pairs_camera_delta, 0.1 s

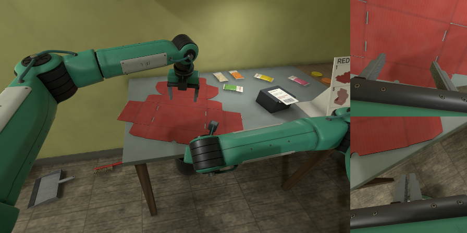R 95 152 569, 10 31 94, 98 12 -15, 6. L 33 -79 660, 2 63 78, 99 9 -11, 90. Base. Head 5 43. Camera 526, 0 -73 -68

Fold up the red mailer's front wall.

R: position x=+0 y=+0 z=+0 grip=+2 | L: position x=-14 y=-1 z=+46 rotation rx=+2.4 ry=+0.7 rz=+0.0 | base forward=+0 left=+0 turn_left=+0.0
